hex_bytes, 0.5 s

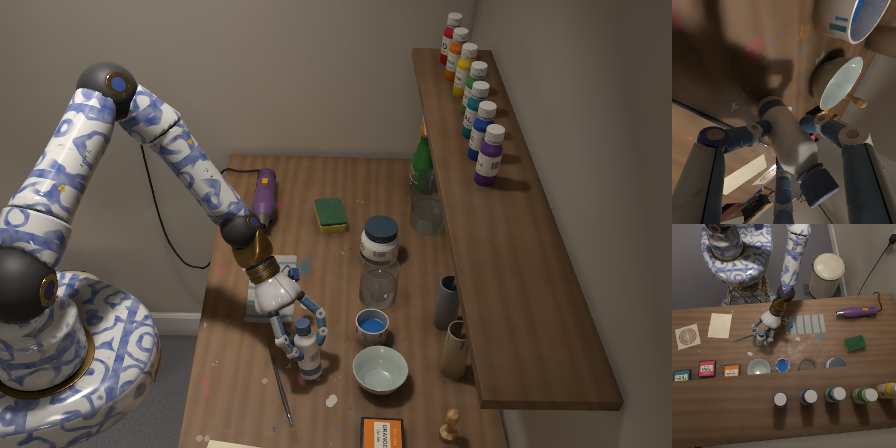R -19 1031 831, 48 74 -47, 54 -67 -51, 37, tips 0 -24 145, 26 13 146, -23 12 146. Camera 1865, 3 66 75, 100 -4 0

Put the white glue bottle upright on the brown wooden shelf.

7F9BB64E0800800800D808008008007E38117FA81C80E7F1
